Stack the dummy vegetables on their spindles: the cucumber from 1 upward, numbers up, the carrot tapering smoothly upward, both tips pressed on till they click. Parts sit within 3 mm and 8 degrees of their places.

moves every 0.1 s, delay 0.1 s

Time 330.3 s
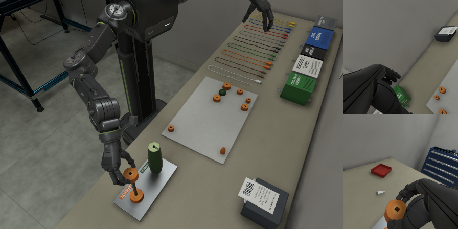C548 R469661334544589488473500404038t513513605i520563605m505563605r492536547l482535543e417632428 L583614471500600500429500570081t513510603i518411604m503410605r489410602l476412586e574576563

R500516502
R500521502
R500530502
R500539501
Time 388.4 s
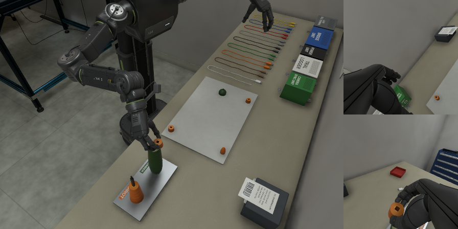C548 R487652355550586489478501402024t512520604i520556605m505557605r492535547l482535543e412631430 L583614470500600500429500570081t513510603i518411604m503410605r489410602l476412586e574575563

R457506453500513504500
R463513461500511503500
R474518473
R485519485499504501500
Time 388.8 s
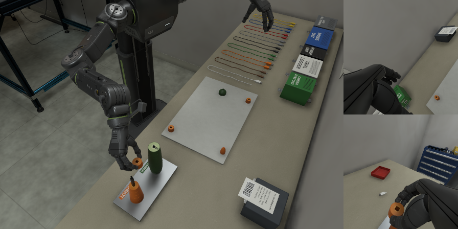C548 R473654339545588484464501407024t512520604i520556605m505557605r492535547l482535543e416631428 L583614470500600500429500570081t513510603i518411604m503410605r489410602l476412586e574575563

R493514494
R497508498
hold
hold
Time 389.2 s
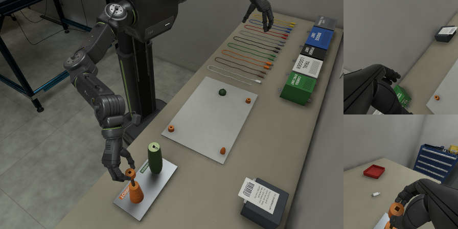C548 R469659335543588482461500408024t512520604i520556605m505557605r492535547l482535543e417632428 L583614470500600500429500570081t513510603i518411604m503410605r489410602l476412586e574575563

hold
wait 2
R501499503
R501498504
R501498504
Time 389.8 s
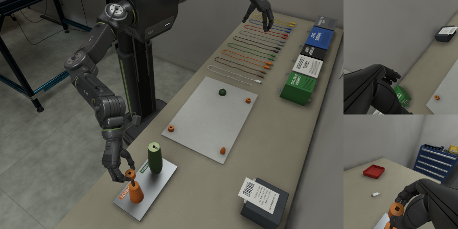C548 R469659334543588481460500408024t512520604i520556605m505557605r492535547l482535543e418632428 L583614470500600500429500570081t513510603i518411604m503410605r489410602l476412586e574575563

R501498503
hold
hold
R500500501
R499502501499500501500
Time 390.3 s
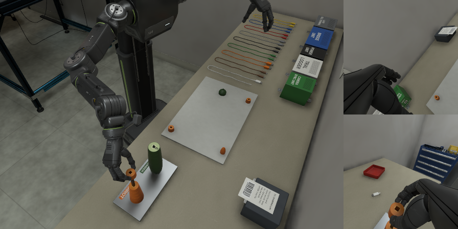C548 R469659335543588481460500408024t512520604i520556605m505557605r492535547l482535543e417632428 L583614471500600500429500570081t513510603i518411604m503410605r489410602l476412586e574575563

R499505501
R499509501
R500511502
R500512502
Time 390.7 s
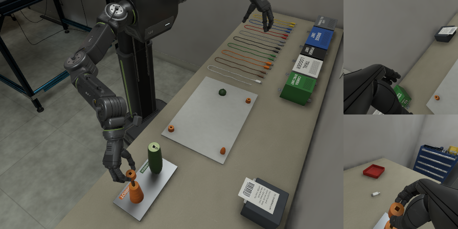C548 R469661335542588481460499408024t512520604i520556605m505557605r492535547l482535543e417633428 L583614471500600500429500570081t513510603i518411604m503410605r489410602l476412586e574575563

R500515502
R500520502
R500525502
R500528502
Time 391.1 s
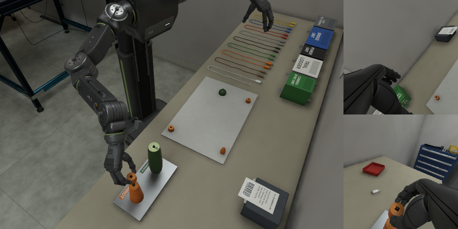C548 R469666335542588481460499408024t512520604i520556605m505557605r492535547l482535543e417635428 L583614471500600500429500570081t513510603i518411604m503410605r489410602l476412586e574575563

R500526502
R500520502
R500511501
hold
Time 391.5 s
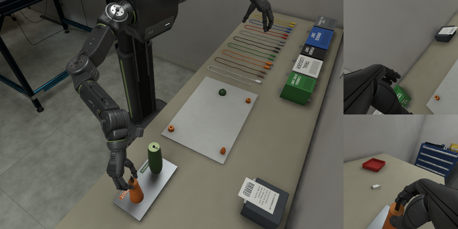C548 R469675335543588481460499408024t512520604i520556605m505557605r492535547l482535543e417637429 L583614470500600500429500570081t513510603i518411604m503410605r489410602l476412586e574575563

R500501502
hold
hold
hold
Rt501506499i500496499m500497499
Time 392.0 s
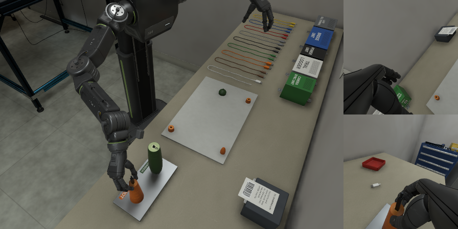C548 R469676335542588481460499408025t513519604i520556606m506557605r492535547l482535543e418638429 L583614471500600500429500570081t513510603i518411604m503410605r489410602l476412586e574575563

Rt499500500i500499500m500499500
Rt500499500i500501500m500501500
Rt500499500i500502500m500502500
Rt500498500i500503500m500503500
Rt500497500i500503500m500503500
Rt500492500i499509500m500508500r500500502l500498502
Rt500494500r500499503l500499502
Ri500505500r500498504l500498504
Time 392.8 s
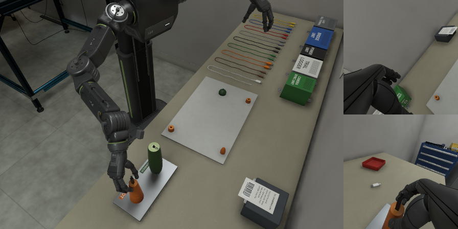C548 R469676335542588481460499408038t512514605i520564606m506564605r492535548l482534544e418638429 L583614470500600500429500570081t513510603i518411604m503410605r489410602l476412586e574575563

Rt500499500r500499505l500500503
Rl500500502
Rr500501503l500500501
R500494501r500500502l501499503
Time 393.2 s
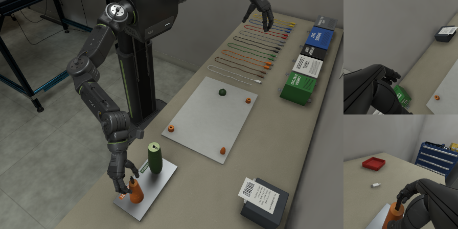C548 R469676335542588481460499408043t512511605i520567606m506567605r492534553l481534547e418638429 L583614471500600500429500570081t513510603i518411604m503410605r489410602l476412586e574575563

R500485502
R500471502
R499457502e500483496
R501445505
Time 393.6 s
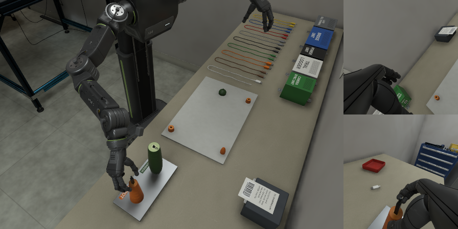C548 R469671335542588481460499408043t512511605i520567606m506567605r492534555l482533550e417637429 L583614470500600500429500570081t513510603i518411604m503410605r489410602l476412586e574575563

R503438511500499500500
R509445525499495499500
R516463543499490498500
R522482559498485498500
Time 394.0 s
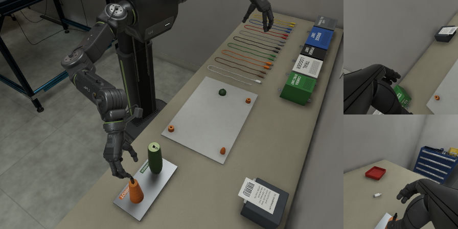C548 R471654339543588481463499407043t512511605i520567606m506567605r492534555l482533550e415631428 L583614470500600500429500570081t513510603i518411604m503410605r489410602l476412586e574575563

R525494568498482497500
R526501571499479498500
R527506572500478499500
R528511572501477500500
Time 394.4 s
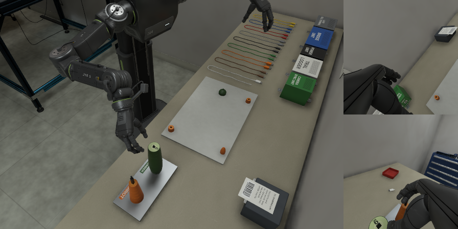C548 R479651359548587487480496402043t512511605i520567606m506567605r492534555l482533550e404628433 L583614471500600500429500570081t513510603i518411604m503410605r489410602l476412586e574575563

R528516571501476500500
R527522569502476501500
R526528567502476501500
R525534564502477502500
